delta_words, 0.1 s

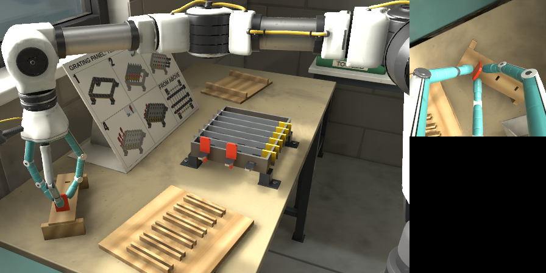R -287 493 625, 0 100 0, -22 0 97, 19, tips 0 -16 199, 14 8 199, -14 8 199. Base. Camera 569, 0 49 87, 100 0 0

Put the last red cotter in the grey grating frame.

R left 1 up 1 away 1 tipaway 0 close 8t500505500i496497500m503498500 B500500500
